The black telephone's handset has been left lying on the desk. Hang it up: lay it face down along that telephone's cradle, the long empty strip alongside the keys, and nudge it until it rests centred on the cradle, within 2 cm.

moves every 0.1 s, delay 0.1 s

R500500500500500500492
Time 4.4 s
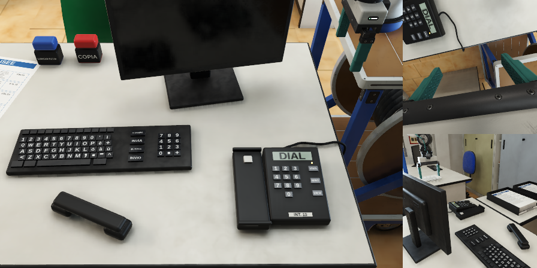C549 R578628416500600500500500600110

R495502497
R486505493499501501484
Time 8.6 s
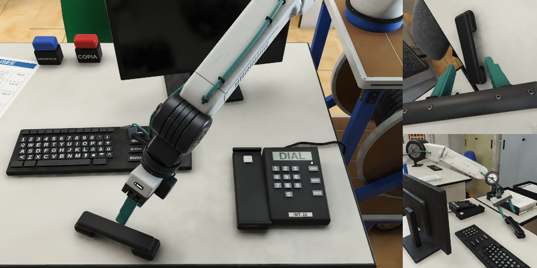C549 R465671343453586478535541584056

hold
hold
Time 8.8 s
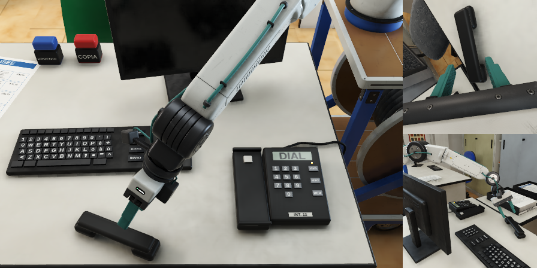C549 R465672342454586478535541584056

R497506499
R493513497
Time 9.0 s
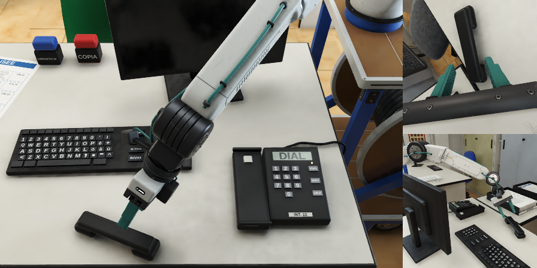C549 R465672342454586478535541584056

R489520496
R487522495
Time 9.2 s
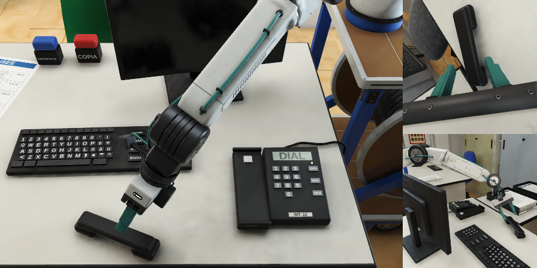C549 R463675341454586478535540584056

R488522495
R490519495
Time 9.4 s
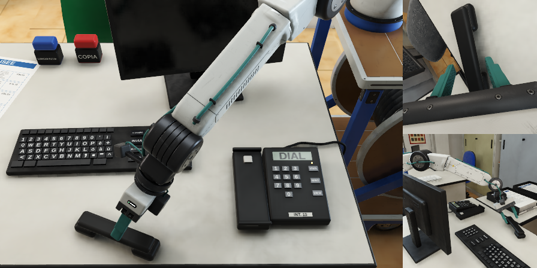C549 R461679340454586478535540584056

R493513496
R495509497
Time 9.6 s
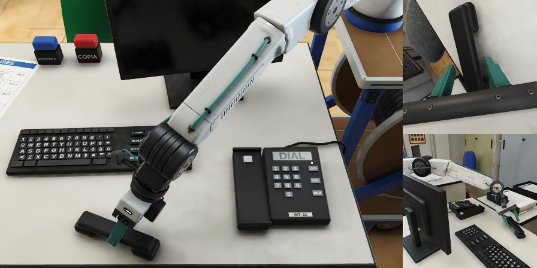C549 R458685339454586478535540584056

R497503498
hold
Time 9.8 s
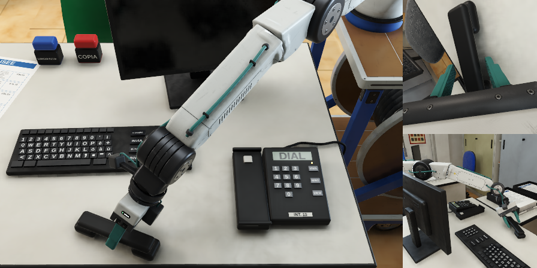C549 R457686338454586478535540584056

hold
R501500500500500500460
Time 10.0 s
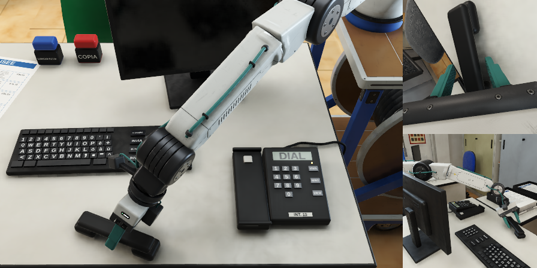C549 R457686338454586478535541584056

R500500500500500500460
R500500500500500500460
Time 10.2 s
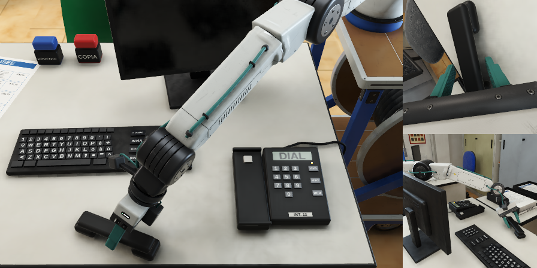C549 R457686338454586478535541584056

hold
R500499500500500500460
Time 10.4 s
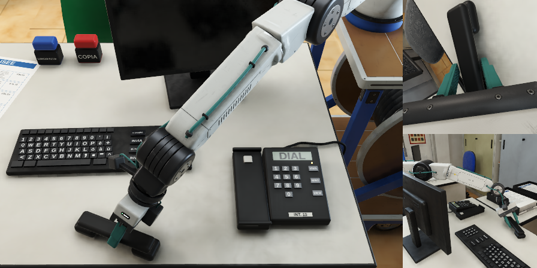C549 R457686338454586478535541584041

hold
hold
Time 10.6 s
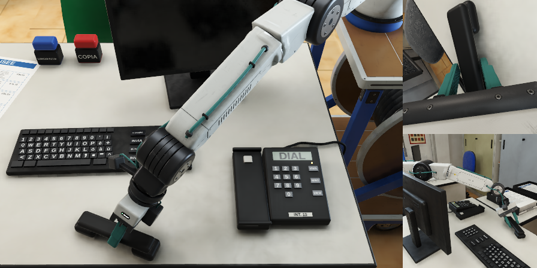C549 R457686338454586478535540584039

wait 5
R501492500
R501484500
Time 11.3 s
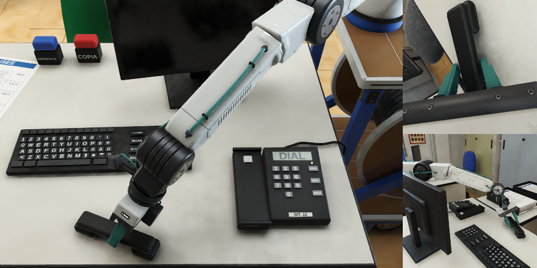C549 R457686339454586478535540584039

R502474501
R503469502
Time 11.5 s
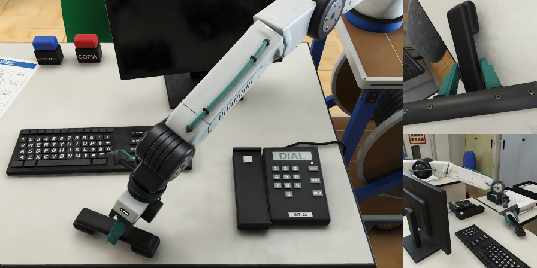C549 R458682338454586478535541584039

R504470502
R505480502
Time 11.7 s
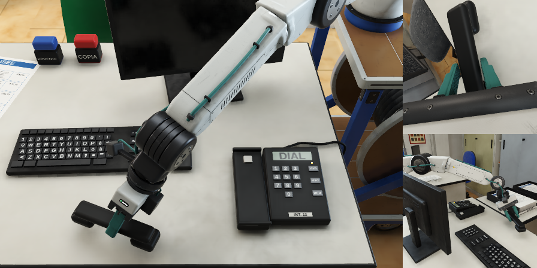C549 R458674339454586478535541584039

R503490501
hold
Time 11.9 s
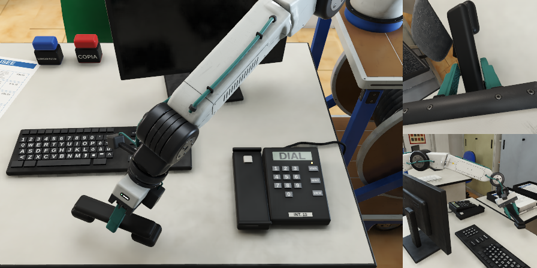C549 R459671339454586478535541584039

hold
hold
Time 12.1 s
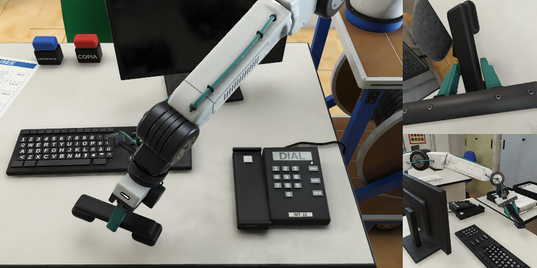C549 R459671339454586478535540584039

R504498502500497501500
R510497504500493501500
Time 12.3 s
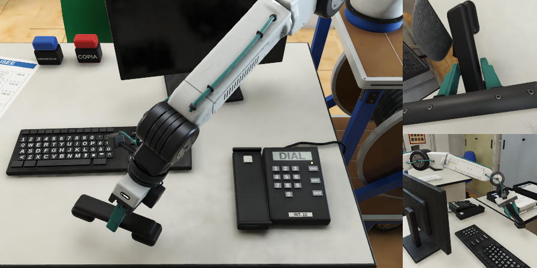C549 R459671339454586478535541585039

R516494507500489500500
R521495509500485499500
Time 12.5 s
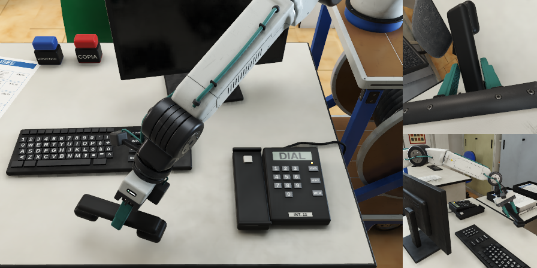C549 R461670340454586475530541586039

R523494510500483500500
R523495510500483500500
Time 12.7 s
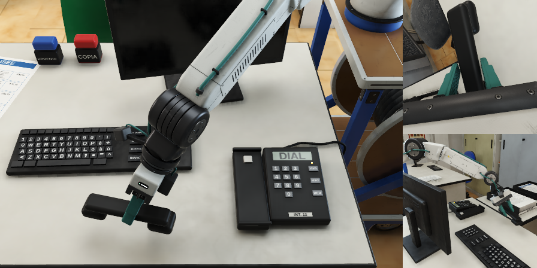C549 R467669342459586469518541590039

R523494510500483500500
R522495510500483500500
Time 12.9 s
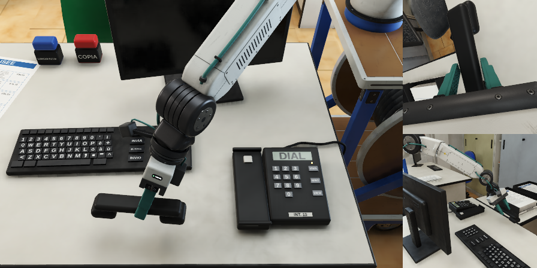C549 R472668344463585464506541591039

R521496509500482500500
R520496509500482499500
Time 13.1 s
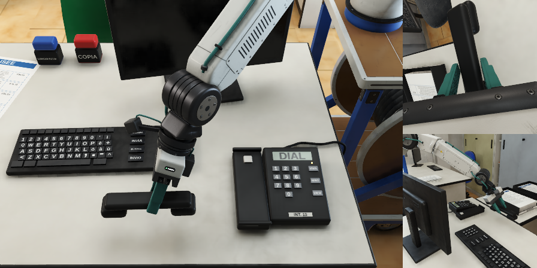C549 R476667346466585460497541591039

R520496509500482499500
R521496508500482500500
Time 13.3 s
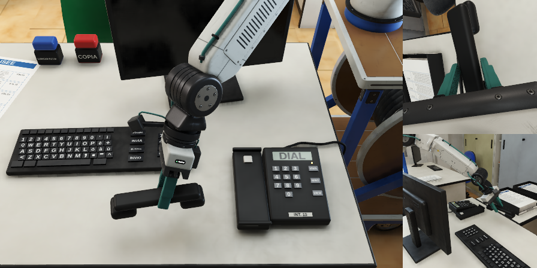C549 R481666349474586455481541589039

R521498508500482500500
R520497509500482500500
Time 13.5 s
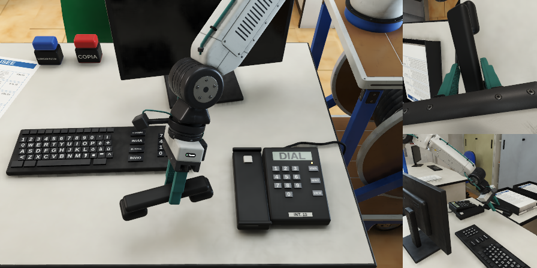C549 R486666350480585452469541586039

R519498510501483500500
R520497509501483500500
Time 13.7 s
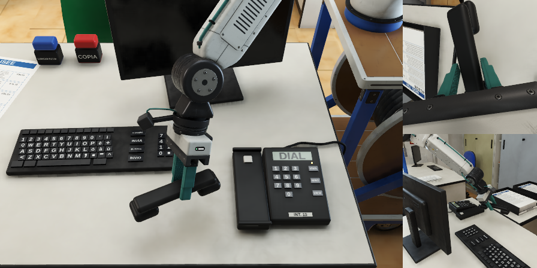C549 R491665352487585450458541581039

R520499509500482500500
R520499510500482500500
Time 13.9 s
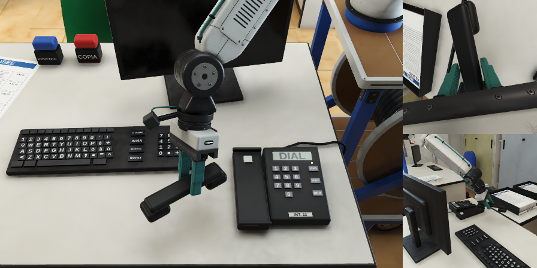C549 R494665354492586449450541577039

R520499510500482500500
R521500510500482500500
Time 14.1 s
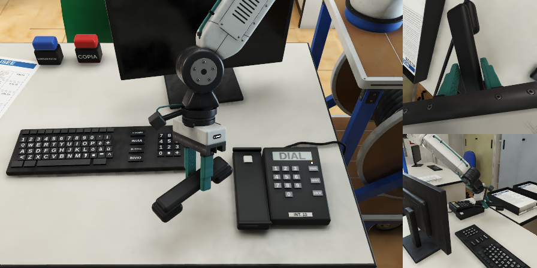C549 R500665356500586448438541567039

R521500510500483500500
R521500511500483499500
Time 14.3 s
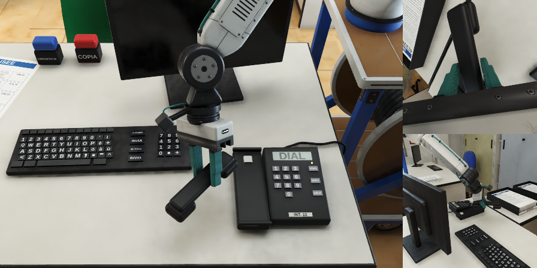C549 R503665358506586449431541560039

R521501511500482499500
R521503511500482500500
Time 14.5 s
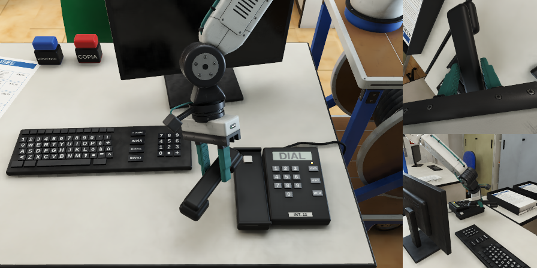C549 R509665361515585450422541548039

R521504511500483500500
R521504511500483500500
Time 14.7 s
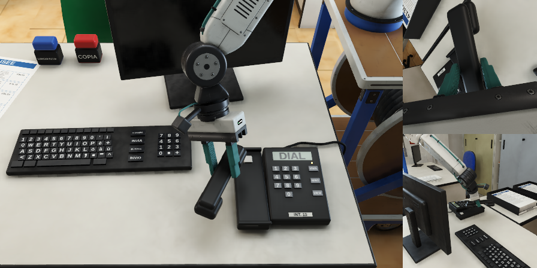C549 R513666363520586452417541539039

R522506512500482500500
R522508512500482500500
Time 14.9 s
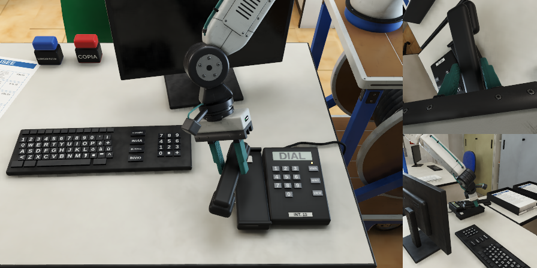C549 R519667366527585456412541525039

R520510511501484500500
R518510510501486500500
